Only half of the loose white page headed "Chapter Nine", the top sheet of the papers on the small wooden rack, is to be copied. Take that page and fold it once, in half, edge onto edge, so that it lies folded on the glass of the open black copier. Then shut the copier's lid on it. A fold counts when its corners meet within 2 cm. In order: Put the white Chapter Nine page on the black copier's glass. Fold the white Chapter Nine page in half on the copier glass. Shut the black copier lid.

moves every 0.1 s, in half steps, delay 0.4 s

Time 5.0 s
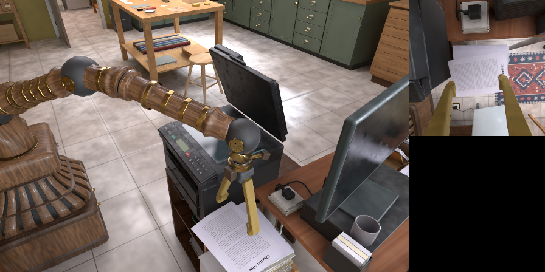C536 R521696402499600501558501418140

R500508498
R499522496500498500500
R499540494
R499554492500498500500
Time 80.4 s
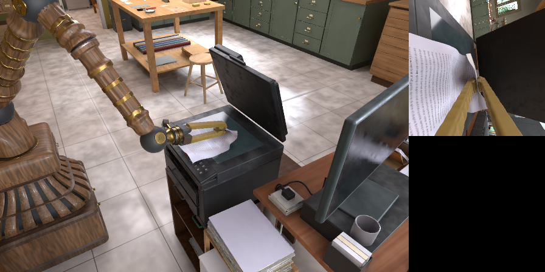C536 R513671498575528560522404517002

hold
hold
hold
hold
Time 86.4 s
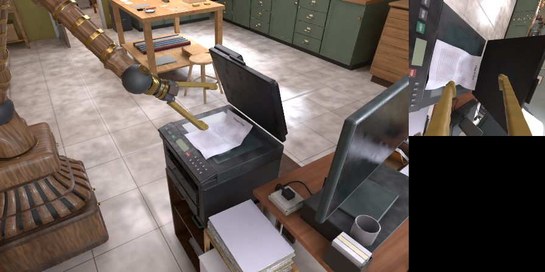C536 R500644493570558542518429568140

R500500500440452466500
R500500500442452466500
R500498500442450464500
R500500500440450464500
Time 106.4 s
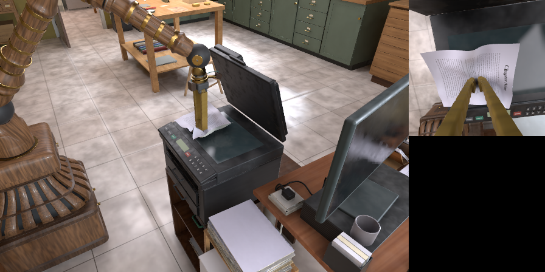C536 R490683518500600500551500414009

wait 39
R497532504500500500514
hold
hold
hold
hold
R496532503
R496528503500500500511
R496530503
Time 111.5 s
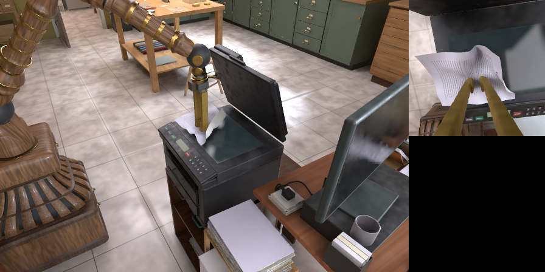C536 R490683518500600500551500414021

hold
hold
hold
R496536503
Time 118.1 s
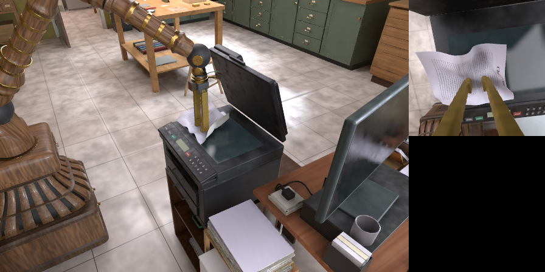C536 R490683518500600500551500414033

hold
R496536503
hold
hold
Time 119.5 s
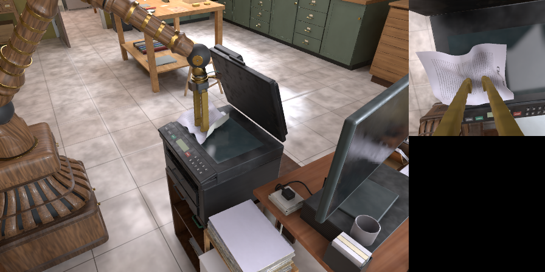C536 R490683518500600500551500414033

R496536503
hold
hold
hold
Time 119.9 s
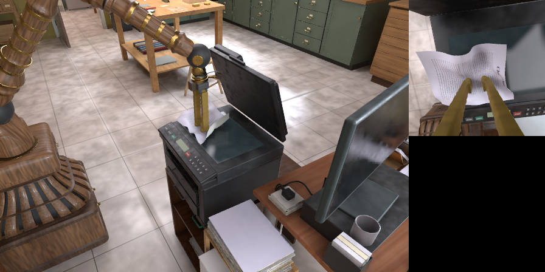C536 R490683518500600500551500414033

R496534503
hold
hold
R496536503
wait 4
R496534503
hold
R496536503500500500511
hold
hold
hold
R496534501
hold
R496536501
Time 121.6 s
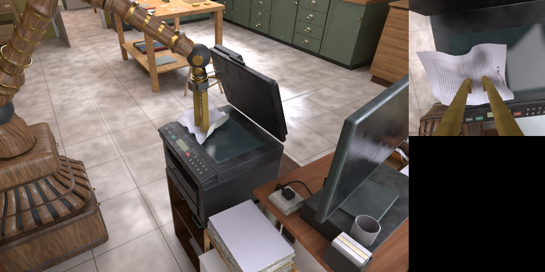C536 R490683518500600500551500414034

hold
hold
hold
hold
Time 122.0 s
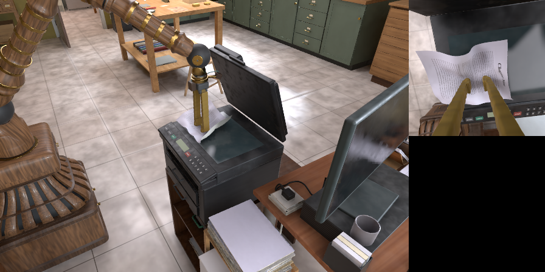C536 R490683518500600500551500414040

R496534501
hold
R496536501
hold
hold
hold
R496534501
hold
R496536501
hold
hold
hold
R496534501
hold
R496536501
hold
hold
hold
R496534501
hold
R496536501
hold
hold
hold
R496534501
hold
R496536501
hold
hold
hold
R496534501
hold
R496536501
hold
hold
hold
R496534501
hold
R496536501
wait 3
R496534501
hold
R496536501
hold
hold
R496528501
R494520501
R494512501
R496504501500500500509
R498490500
R500474500500500500527
R500462500
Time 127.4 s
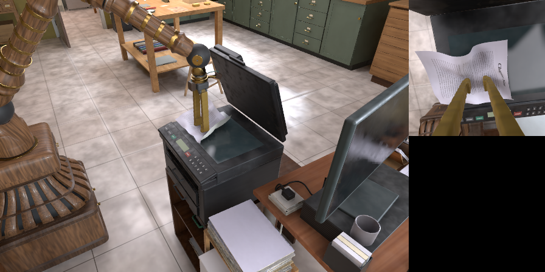C536 R490683518500600500551500414041

R500460500500500500540
R500464500500500500540
R500468500500500502540
R503474504500500502540
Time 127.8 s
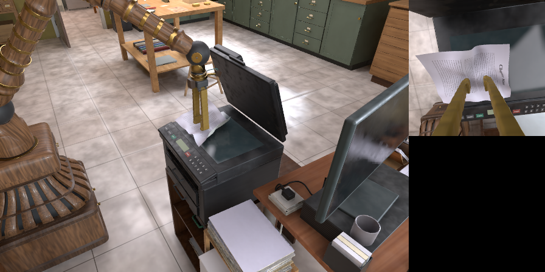C536 R489680518500600500551500414047

R507484507500500500540
R505492505500500500540
R504496503500500500540
R502500500500500500537
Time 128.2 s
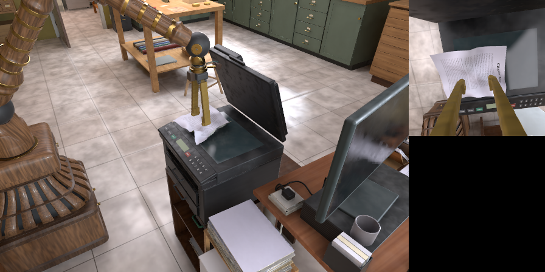C536 R489672518500600500551500414081

R500500500
hold
hold
R502500498500500500481
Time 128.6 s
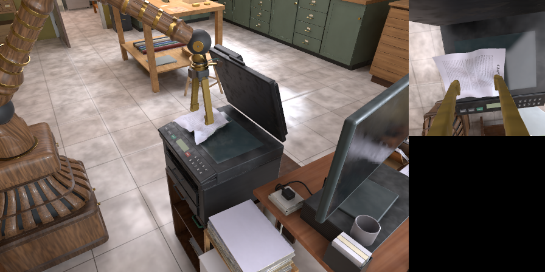C536 R490671519500600500551500414117

R504502497500500500460
R503504496
R500506498500500500460
R496508499
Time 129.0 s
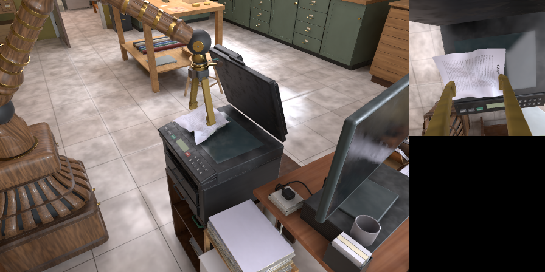C536 R490671519500600500551500414140

R496510499500500500460
R496512497500500500460
R494516497500500500460
R494518497500500500460
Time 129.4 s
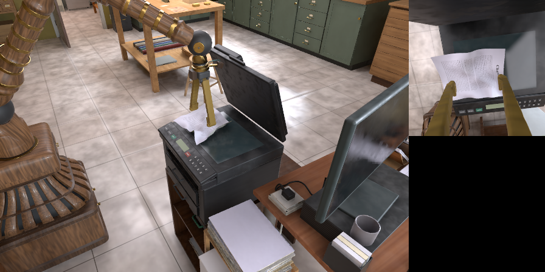C536 R491672519500600500551500414133

R496518497500500500460
R498520498
R498520498
R498518500
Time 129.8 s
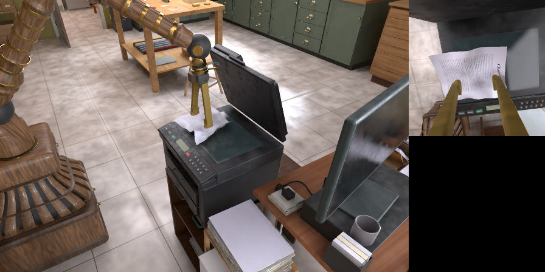C536 R490675518500600500551500414098

R500514500
R500514500
R500512500
R500510500
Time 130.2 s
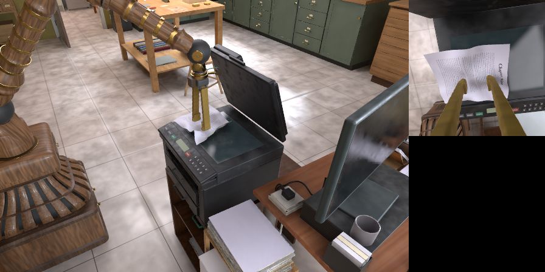C536 R489680518500600500551500414063

R500508500
R498506500
R498506500500500500507
hold
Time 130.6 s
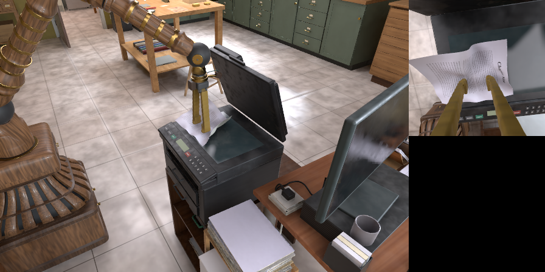C536 R489683518500600500551500414062

hold
hold
hold
hold
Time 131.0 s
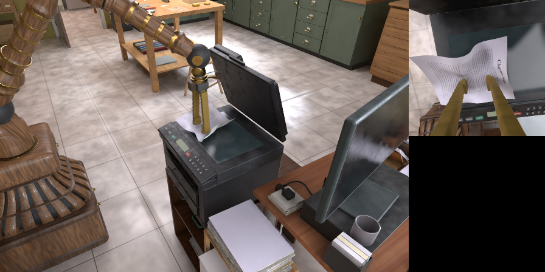C536 R489684518500600500551500414062

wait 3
R500508500
R500514500
R500520500
R500526500
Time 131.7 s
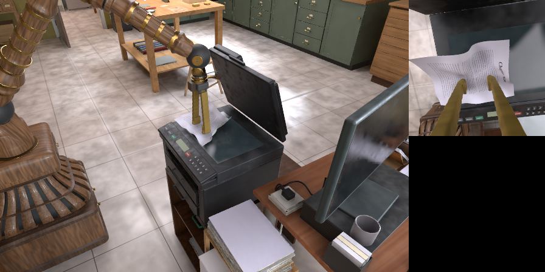C536 R489684518500600500551500414069

R500532500
R500534500
R502536502
R502538502500500500507
R502538502
R504540503500500500513
R505540505
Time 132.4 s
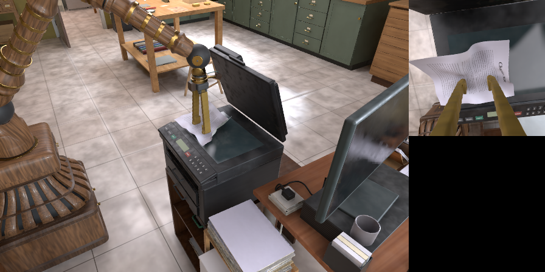C536 R489684518500600500551500414069

R505538505500500500519
R507540507
R507540507500500500521
R507540507
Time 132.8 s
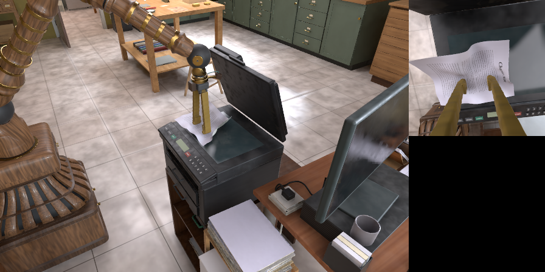C536 R490684518500600500551500414069

R507540507
R505540507
R503538506
R503540506
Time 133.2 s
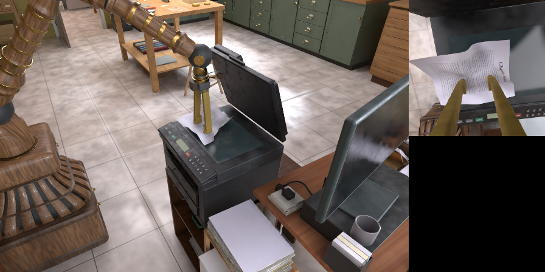C536 R491684519500600500551500414071

R505540505
R505540507
R505540507
R505540507
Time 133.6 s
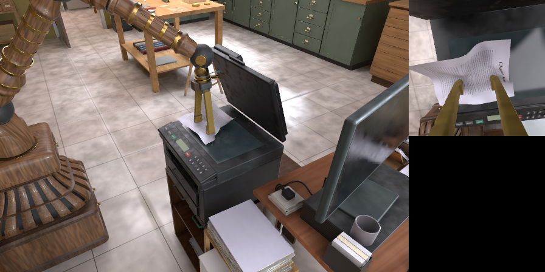C536 R493684520500600500551500414090

R505540507
hold
hold
hold
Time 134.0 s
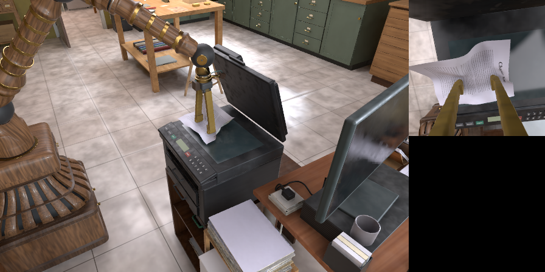C536 R494684520500600500551500414090

hold
hold
R500500500
hold
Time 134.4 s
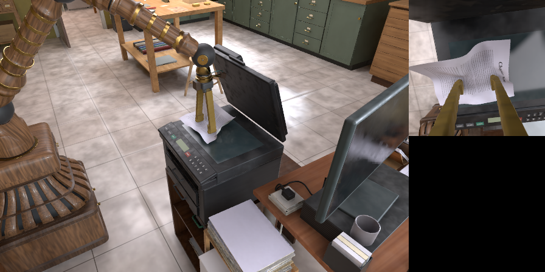C536 R494684521500600500551500414090

hold
hold
hold
hold
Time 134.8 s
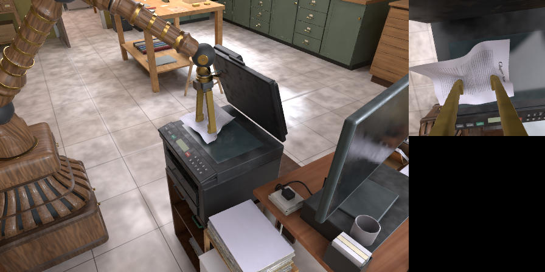C536 R494684521500600500551500414090

hold
hold
hold
R500500500500500500510
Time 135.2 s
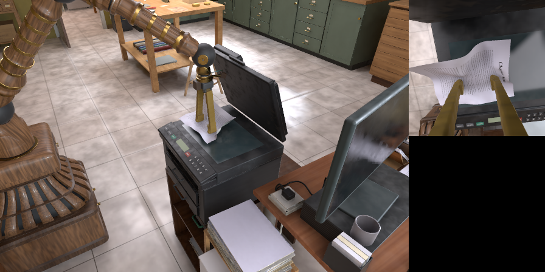C536 R494684521500600500551500414090

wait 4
R500498500
hold
hold
hold
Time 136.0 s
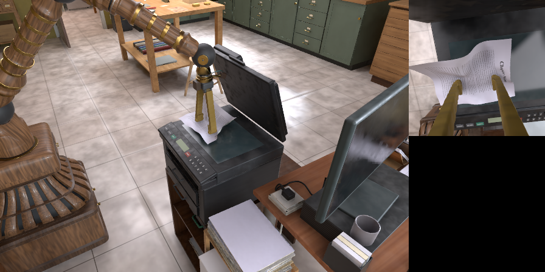C536 R494684521500600500551500414100

hold
hold
hold
hold
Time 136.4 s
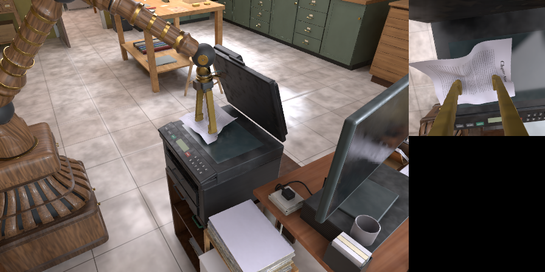C536 R494684521500600500551500414100

hold
hold
hold
hold
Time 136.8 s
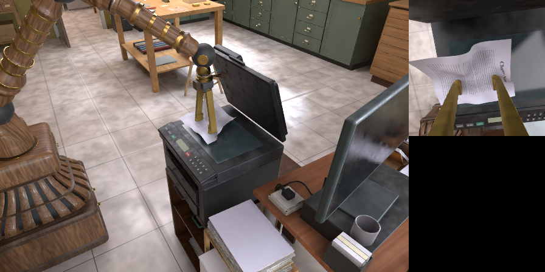C536 R494684521500600500551500414100

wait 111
R500502500
R500516500
R500526502500500500518
R500518502
R502504502500500500540
R502490502
R503474504
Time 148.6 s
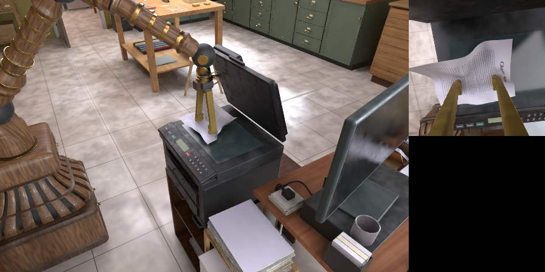C536 R494684521500600500551500414100

R503468504
R501476504
R500488502
R500496500
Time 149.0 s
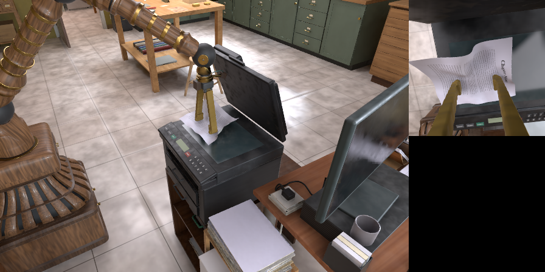C536 R495684521500600500551500414109

hold
hold
hold
hold
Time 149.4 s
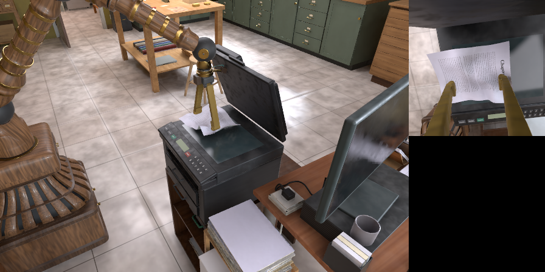C536 R495679522500600500551500414140

R500498500500500500493
R502496500
R502492502502500498478
R502488502503500494500
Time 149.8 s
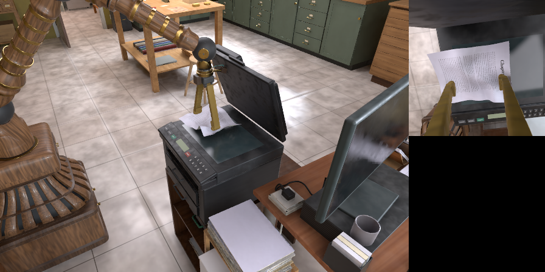C536 R495679522500600500551500414140

R504484503503498494465
R503484504503498494500
R503484504505498495465
R505486505505498493500
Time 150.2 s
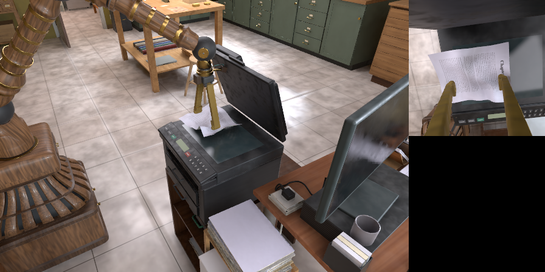C536 R496677522501600501551500414135

R507490507505500493468
R511496511505500491500
R512504514508498489471
R512508514508498487500
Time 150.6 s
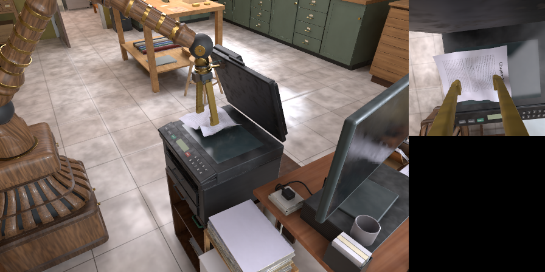C536 R497674523506600504553500415101

R512508514508498487477
R511508511508498487500
R509510509508500489500
R507512507
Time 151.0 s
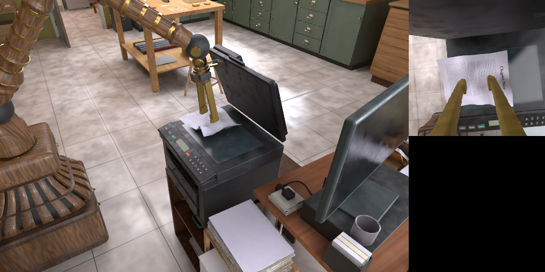C536 R499674525513599508553500415065

R502516502502500498500
R500518500
R500518500
R500514500
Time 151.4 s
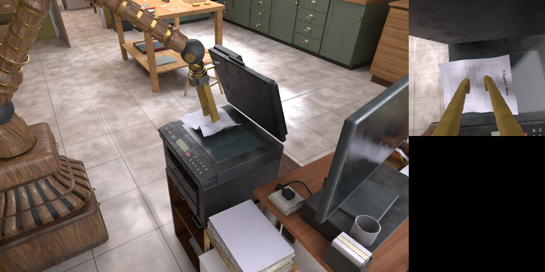C536 R501677528521597513554500416046

R500510500
hold
hold
hold
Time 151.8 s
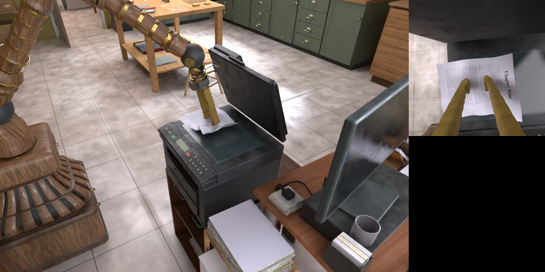C536 R502681528521597514554500416046

hold
R500506500
R502512500
R502516502
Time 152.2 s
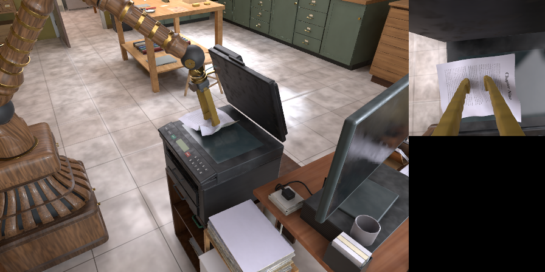C536 R502681528521597514554500416046

R502518502
R502522502
R504526503
hold
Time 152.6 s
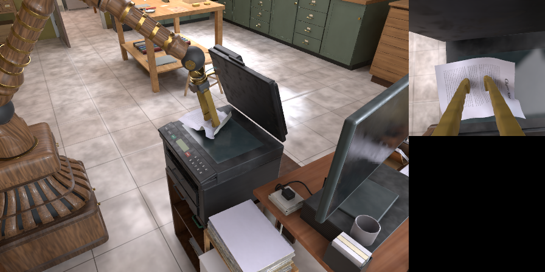C536 R502683528521597514554500416046

R504528503
R504530503
R502530502500500498506
hold
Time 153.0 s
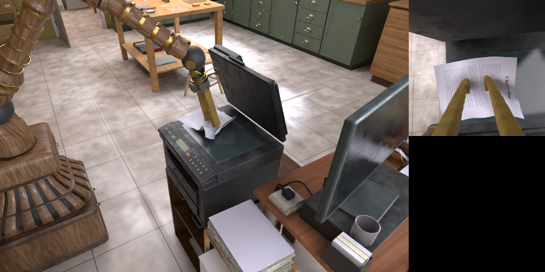C536 R502683528521597513554500416046

hold
hold
hold
R501530504
R501532504500500498509
